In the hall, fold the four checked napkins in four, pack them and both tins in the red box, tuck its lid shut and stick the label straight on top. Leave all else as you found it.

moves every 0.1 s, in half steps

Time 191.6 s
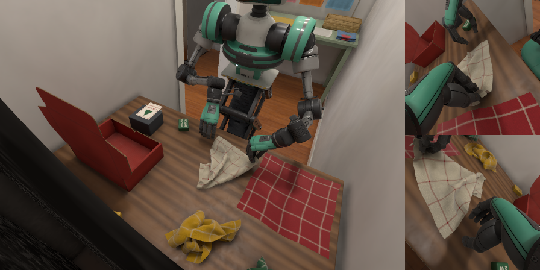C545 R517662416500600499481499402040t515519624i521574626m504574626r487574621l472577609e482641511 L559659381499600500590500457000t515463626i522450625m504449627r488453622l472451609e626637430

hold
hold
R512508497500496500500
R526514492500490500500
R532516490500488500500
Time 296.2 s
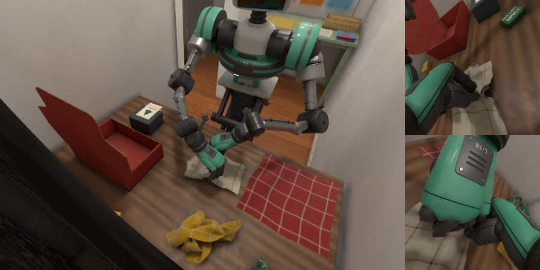C545 R517659360501600500589499455000t517535625i521551626m504549625r488547622l472550610e480619450 L521659382499600500599501488000t514462625i521447626m504447626r487452623l473451609e619635407

R500478500 L501480502i500509497m500506498
hold
R500500500
Lt502485495m501506497
L500500500
R500496500 L500496500
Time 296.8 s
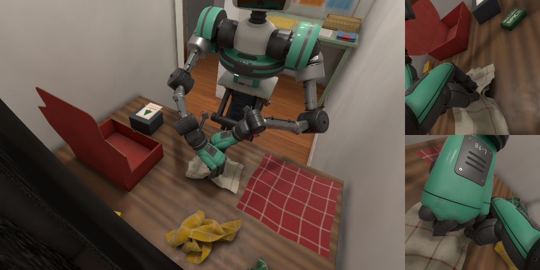C545 R517658360501600500589499455000t517535625i521551626m504549625r488547622l472550610e480618450 L521658382499600500599501488000t514462625i522448626m504448627r487452623l473451609e619635407

R500484500 L500484500
R500472500 L500474500i498509497
R499468498 L500470500
R499468498 L498470501
R500468500 L498468501
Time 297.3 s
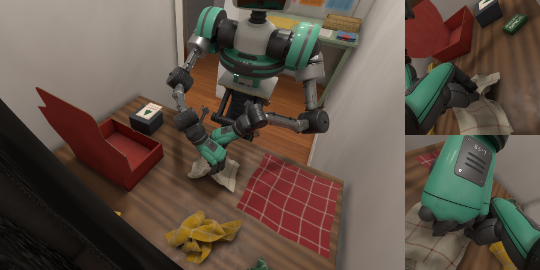C545 R517650360501600500589499455000t517535625i521551626m504549625r488547622l472550610e479616449 L521651382499600500599501488000t514463625i521448626m504448627r487452623l473451609e618633405

R500470500 L500468500
R500470500 L501470502
R500468500 L500470500
R500468500 L500468500
R500470500 L500468500
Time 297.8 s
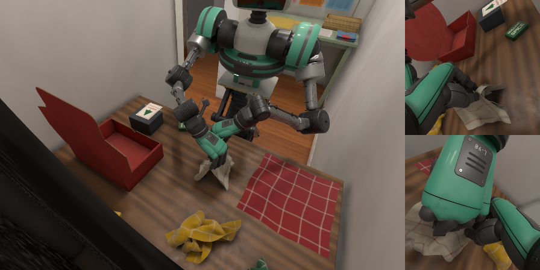C545 R516643360501600500589499455000t517535625i521551626m504549625r488547622l472550610e478613448 L521643382499600500599501488000t514463625i521448626m504448627r487452623l473451609e616631402

R500470500 L500468500
R500468500e492482496 L500470500
R500468500 L500470500
R498472501 L500472500
R498484501 L500484500
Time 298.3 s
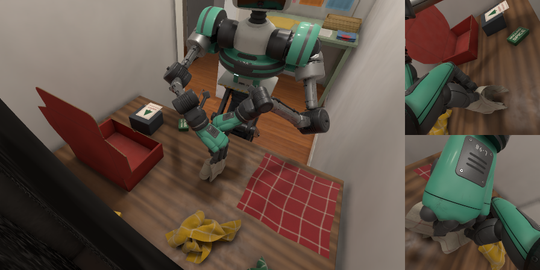C545 R516635360501600500589499455000t517535625i521551626m504549625r488547622l472550610e477610447 L521635382499600500599501488000t514463625i521448626m504448627r487452623l473451609e614628399

L500494500
R500500500
hold
hold
hold
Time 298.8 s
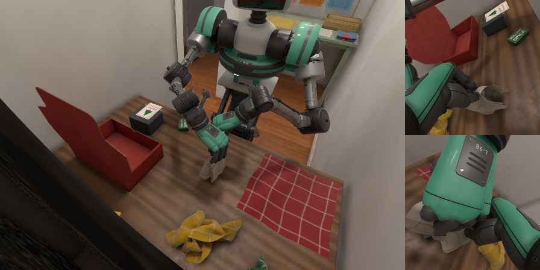C545 R516635360501600500589499455000t517535625i521551626m504549625r488547622l472550610e477609447 L521635382499600500599501488000t514463625i521448626m504448627r487452623l473451609e614628399

L501500502
R501498502
hold
hold
hold
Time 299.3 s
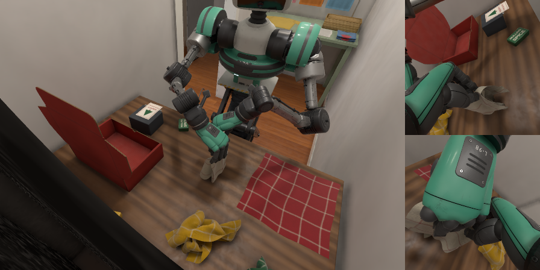C545 R516635360501600500589499455000t517535625i521551626m504549625r488547622l472550610e477609447 L521635382499600500599501488000t514463625i521448626m504448627r487452623l473451609e614628399

hold
hold
hold
hold
hold
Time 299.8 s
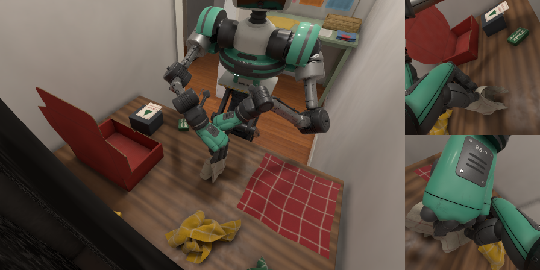C545 R516635360501600500589499455000t517535625i521551626m504549625r488547622l472550610e477609447 L521635382500600500599501488000t514463625i521448626m504448627r487452623l473451609e614628399

hold
hold
B500498500
B504488497
B509474494
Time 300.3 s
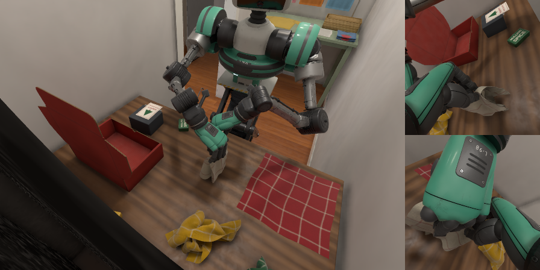C545 R514634361500600500589500455000t517535625i521551626m504549625r488547622l472550610e474609447 L519635382499600500599501487000t514463625i521448626m504448627r487452623l473451609e612628399

B513460491
B515451489
L491500504 B517447488
B516450488
B514457490
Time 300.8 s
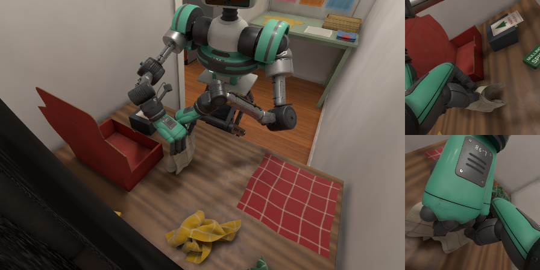C545 R480635368501600500587499451000t517535625i521551626m504549625r488547622l472550610e448609455 L486635389500600500599500483000t514463625i521448626m504448627r487452623l473451609e583628402

B510469493
B505485496
hold
hold
hold
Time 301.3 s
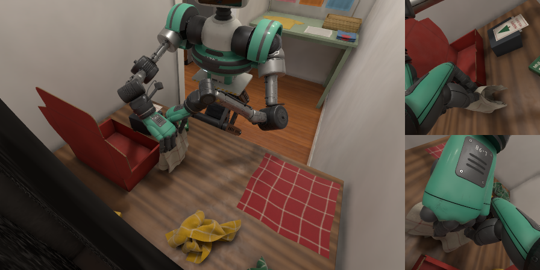C545 R475635370501600500587499450000t517535625i521551626m504549625r488547622l472550610e439609458 L481635391499600500598501483000t514463625i521448626m504448627r487452623l473451609e573628403

hold
hold
hold
hold
hold
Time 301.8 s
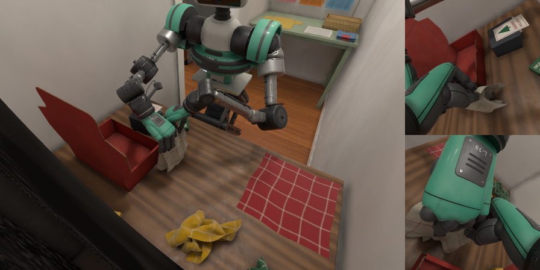C545 R474635370501600500587499450000t517535625i521551626m504549625r488547622l472550610e439609458 L480635391499600500598501482000t514463625i521448626m504448627r487452623l473451609e573628403

hold
hold
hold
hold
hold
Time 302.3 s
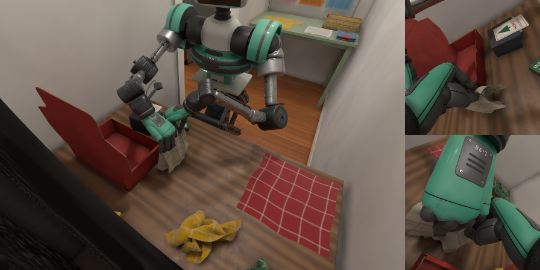C545 R474635370501600500587499450000t517535625i521551626m504549625r488547622l472550610e439609458 L480635391500600500598501482000t514463625i521448626m504448627r487452623l473451609e573628403

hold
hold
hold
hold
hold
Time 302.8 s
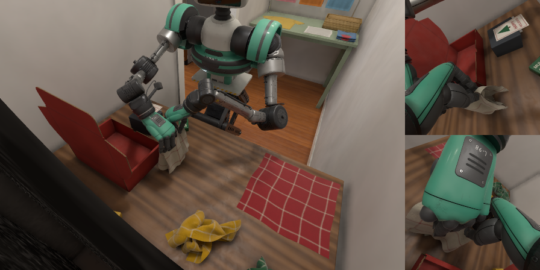C545 R474635370501600500587499450000t517535625i521551626m504549625r488547622l472550610e439609458 L480635391500600500598501482000t514463625i521448626m504448627r487452623l473451609e573628403

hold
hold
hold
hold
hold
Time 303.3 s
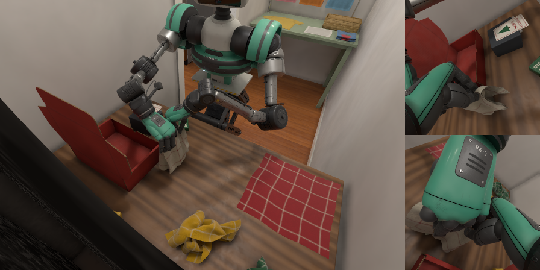C545 R474635370501600500587499450000t517535625i521551626m504549625r488547622l472550610e439609458 L480635391500600500598501482000t514463625i521448626m504448627r487452623l473451609e573628403

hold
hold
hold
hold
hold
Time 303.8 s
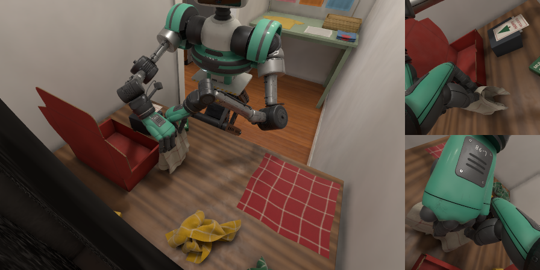C545 R474635370501600500587499450000t517535625i521551626m504549625r488547622l472550610e439609458 L480635391500600500598501482000t514463625i521448626m504448627r487452623l473451609e573628403

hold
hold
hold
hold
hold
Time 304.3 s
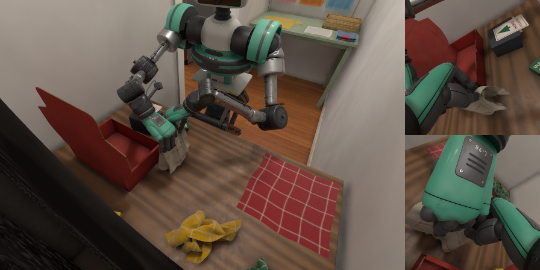C545 R474635370501600500587499450000t517535625i521551626m504549625r488547622l472550610e439609458 L480635391500600500598501482000t514463625i521448626m504448627r487452623l473451609e573628403

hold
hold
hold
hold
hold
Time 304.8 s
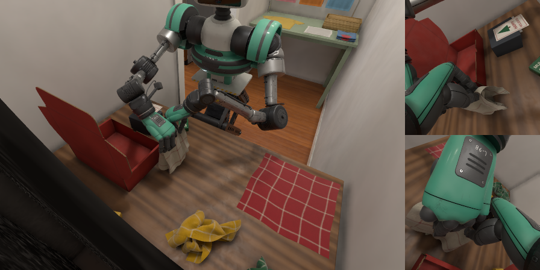C545 R474635370501600500587499450000t517535625i521551626m504549625r488547622l472550610e439609458 L480635391500600500598501482000t514463625i521448626m504448627r487452623l473451609e573628403

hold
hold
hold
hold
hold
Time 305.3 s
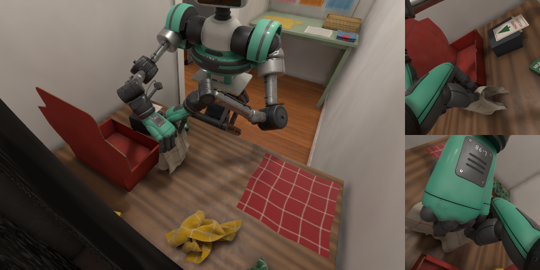C545 R474635370501600500587499450000t517535625i521551626m504549625r488547622l472550610e439609458 L480635391500600500598501482000t514463625i521448626m504448627r487452623l473451609e573628403

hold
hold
R488498486498502501500 L491498487498504501500
R475496474497506502500 L482496471496508501500
R467494467495506503500 L478494464494510502500
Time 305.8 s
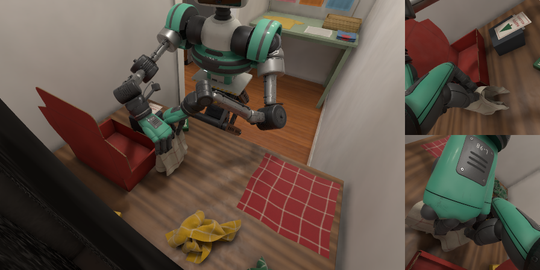C545 R471634366500600498585499448000t517535625i521551626m504549625r488547622l472550610e439608457 L478635387499600498598500479000t514463625i521448626m504448627r487452623l473451609e571627402

R469494465493506505500 L478494464494510502500
R470494467493506505500 L478496464494510502500
R470494467495506503500 L479494466494510502500
R470496467495506503500 L479494466494510502500
R469496468495508506500 L481496465494510502500
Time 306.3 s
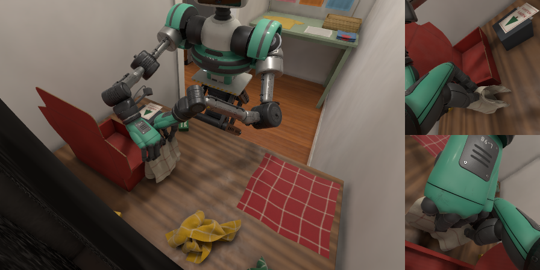C545 R462633357497600494582500443000t517535625i521551626m504549625r488547622l472550610e442601453 L472634377497600493595501470000t514463625i521448626m504448627r487452623l473451609e565622399

R469494468495508506500 L481496465494510502500
R468496471495506503500 L479496469494508502500
R466502489495504503500 L470500489496506501500
R461508510 L463508513
R455510523497502502500 L459510526497502499500
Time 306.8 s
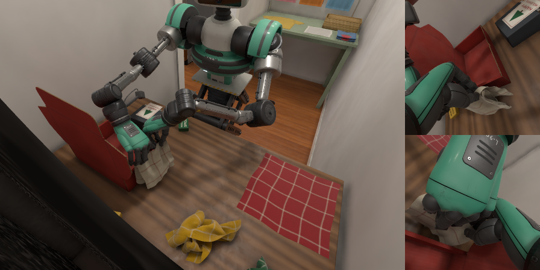C545 R453634354493599491580500440000t517535625i521551626m504549625r488547622l472550610e443598452 L464634374496599490593500464000t514463625i521449626m504448627r487451623l473451609e557619398

R455510526 L459512526496502501500
R458512527498502501500 L459512526
R458512524 L461512524
R458512524498502501500 L461510524498502501500
R457512525498502501500 L461510524
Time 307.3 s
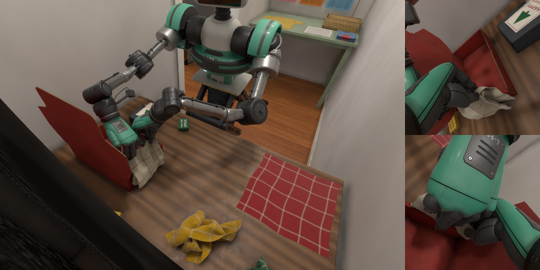C545 R442637360492599489579500439000t517535625i521551626m504549625r488547622l472550610e435603458 L453637379495599488593500462000t514463625i521449626m504448627r487451623l473451609e550619400

R458512527498502501500 L459512526498502501500
R461510524498502501500 L462510526
R474506515 L477508516498500501500
L493502507
hold
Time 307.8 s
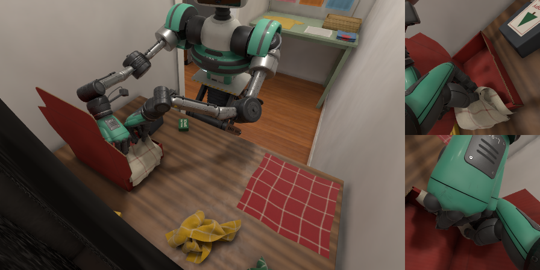C545 R435639364491599488578499438000t517535625i521551626m504549625r488547622l472550610e431606463 L447639383495599487592500461000t514463625i521449626m504448627r487451623l473451609e545619402

hold
L501500502
hold
hold
hold
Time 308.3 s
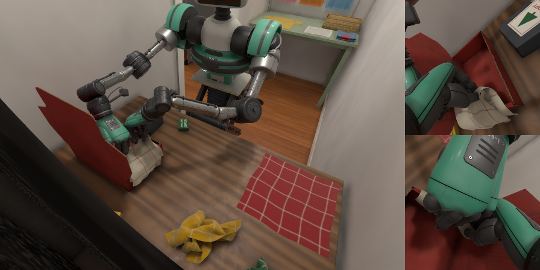C545 R435639364491599488578500438000t517535625i521551626m504549625r488547622l472550610e431606463 L447639383495599487592500462000t514463625i521449626m504448627r487451623l473451609e545619402

hold
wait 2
R493510505 L495510506
R487522509 L488520511
R482528512 L484526511
R481524511 L482526512
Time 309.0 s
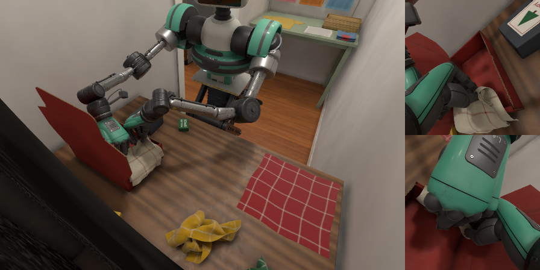C545 R433643366491599489578500438000t517535625i521551626m504550625r488547622l472550610e430608464 L444643385495599487592500462000t514463625i521449626m504448627r487451623l473451609e544620403

R482524510 L484526511
R484526511 L484526511
R484526511 L485526513
R482524510 L484526511
R482524510 L484526511
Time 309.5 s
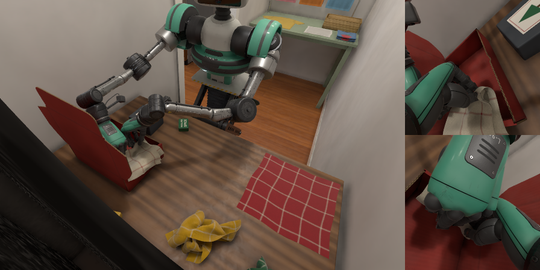C545 R429649368491599488578500438000t517535625i521551626m504549625r488547622l472550610e429611467 L440649387495599487592500462000t514463625i521449626m504448627r487451623l473451609e541621405

R484524511e491502508 L484526511
R484526511 L485526513
R482524510 L485526513
R482524510 L482526512
R481522511 L480524514
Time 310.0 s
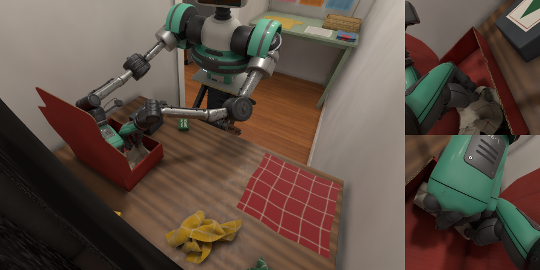C545 R424656371491599488578499438000t517535625i521551626m504549625r488547622l472550610e428612469 L435656390495599487592500462000t514463625i521449626m504448627r487451623l473451609e537622408

R480524514 L480522514
R480524514 L480522514
R479522512 L480522514
R479522512 L480522514e486496505
R479522512 L480524514e489490498
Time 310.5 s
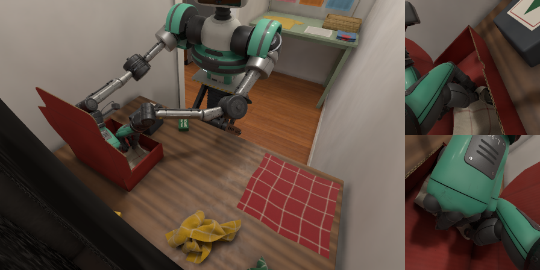C545 R419662374491599488578499438000t517535625i521551626m504549625r488547622l472550610e427614471 L430662393495599487592500461000t514463625i521449626m504448627r487451623l473451609e533622411

R479522512 L480522514e488486496
R477516513 L477514516e486482497
R476508514501500502500 L475508517e482478498
R475504517 L475506517e480478499
R474504515 L475504517e480478502
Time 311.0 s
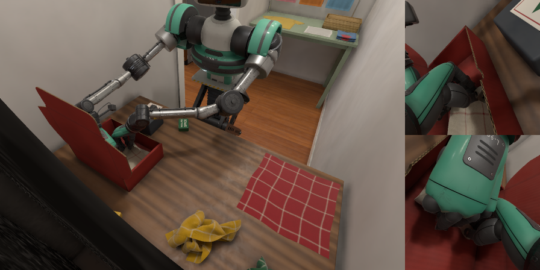C545 R413666378491599489578500438000t517535625i521551626m504549625r488547622l472550610e426614473 L424666397495599487592500462000t514463625i521449626m504448627r487451623l473451609e529616410

R474506515 L475504517e478478503
R474504515 L474504515e476476504
R474504515 L475504517e474476508
R476506514 L477504516e475480510
R484502509 L485502510e484488509
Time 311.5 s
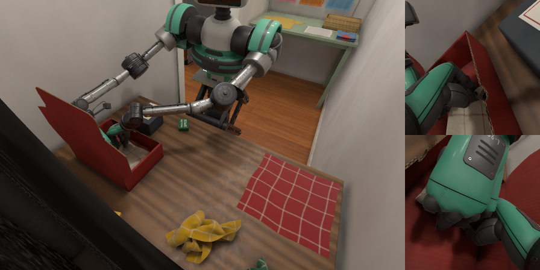C545 R406667382491599489578500438000t517535625i521551626m504549625r488547622l472550610e424613474 L417668401495599487592500462000t514463625i521449626m504448627r487451623l473451609e522610412

Le494496502
L498498501
hold
hold
hold
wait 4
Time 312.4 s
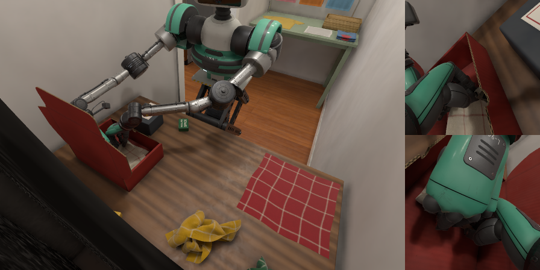C545 R405667382491599489578500438000t517535625i521551626m504549625r488547622l472550610e424613474 L416668401495599487592500462000t514463625i521449626m504448627r487451623l473451609e521610413

Ri500492497r500501500 Lt502485495i500507497m501505497r501501499
Rt498503498i500502500m500506500r499509501l498507501 Lt502495498i500498500m500497499r500492500l498493501
Rt498488500i500518501m500521501r499523502l498520502 Lt501512500i500484502m500483500r499476502l497479502
Rt497479500i500528500m500526501r500529500l500527500 Lt501522499i500474501m500479500r499470501l499473500
Rt499480500i500521499m500517499r501519499 Lt501523499i500476500m500479499r501479499
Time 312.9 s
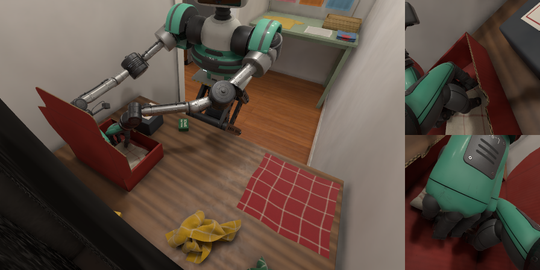C545 R405668382491599489578500438036t515521625i521572627m504572626r487573623l471573611e424613474 L416668401495599487592500462032t515477625i521432628m504429626r486425624l470427611e522610413

Ri500512499m500511499l501509499 Lt500513499i500484497r501491497
Rt500496500r500505499l501506499 Ll502494499
Lt500501500
hold
Ll500499500
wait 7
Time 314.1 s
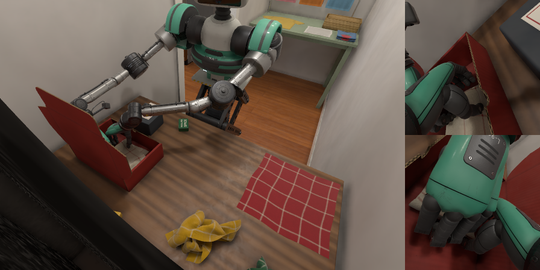C545 R405668382491599489578500438050t515514624i521579626m504579625r487580621l472581609e424613474 L416668401495599487592500462050t515486624i521420626m504421625r487420621l472418609e522610413

R501480502 L501480502
R501460502 L501460502e507478478
R500452500 L500450500e506466474
R502452499 L500452500e506464477
R500452500 L500452500e504464481
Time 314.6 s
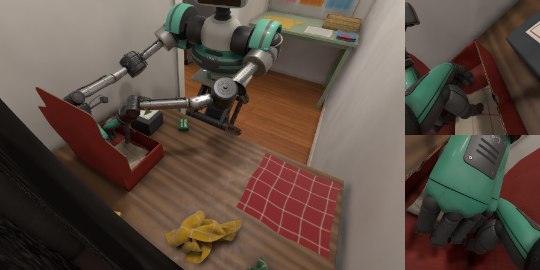C545 R405659382491599489578500438050t515514624i521579626m504579625r487580621l472581609e422611476 L416659401495599487592500462050t515486624i521420626m504421625r487420621l472418609e523604408

R500452500 L500452500e505464482
R500452500 L501452502e503464483
R502454503501502497500 L506454501501498502500e509470482
R503458512498510494500 L530456494503488505500e543482461
R507464522497518492500 L560462488506476505500e579492441
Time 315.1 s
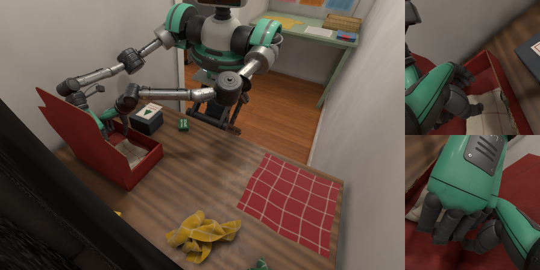C545 R405647383492599489576498435050t515514624i521579626m504579625r487580621l472581609e419609478 L419647401494599487594501465050t515486624i521420626m504421625r487420621l472418609e527596402

R509468528496522491500 L576466484507470507500e595494440
R510468529496522491500 L579468487508468509500e594492450
R509466530495524489500 L577466488507468510500
R510470532497524488500 L577468488506468508500
R498498501500500500500 L482506505499506498500
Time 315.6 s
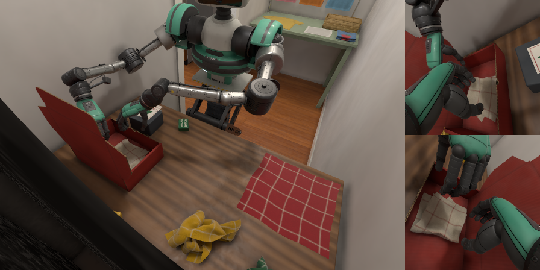C545 R408641388496599487567493426050t515514624i521579626m504579625r487580621l472581609e416613487 L439638397488599490599511494050t515486624i521420626m504421625r487420621l472418609e552594389

hold
hold
hold
hold
hold
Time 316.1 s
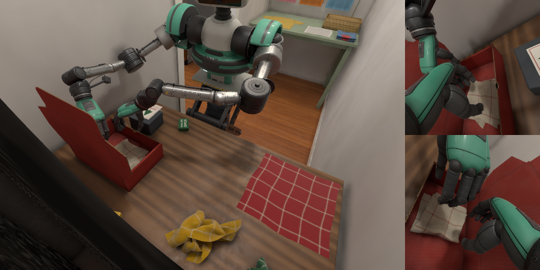C545 R408641388496599487566493426050t515514624i521579626m504579625r487580621l472581609e416613487 L433641399490599490598508485050t515486624i521420626m504421625r487420621l472418609e545595391

B495504500
B487511500
B479519500
B473525501
B467530501
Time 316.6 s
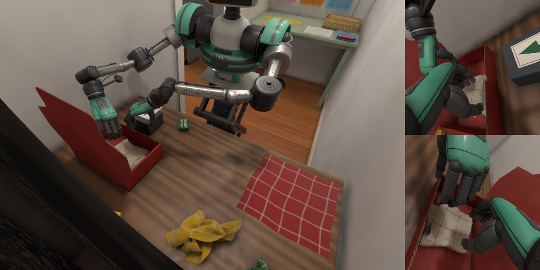C545 R421641392496599487567493426050t515514624i521579626m504579625r487580621l472581609e427613490 L446641403490599490599508485050t515486624i521420626m504421625r487420621l472418609e556595395

B463533500
B461534500
B461534500
B463533500
B466530500
